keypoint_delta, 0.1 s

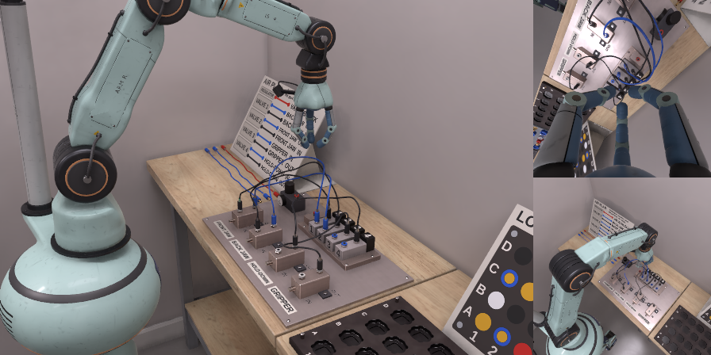R 103 479 1179, 0 100 0, 83 0 56, 22, tips 0 -19 147, 16 10 146, -16 9 146. Camera 755, -1 44 90, 100 2 0

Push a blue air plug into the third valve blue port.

R482495524499499492498499508t500499500i501501500m500501500
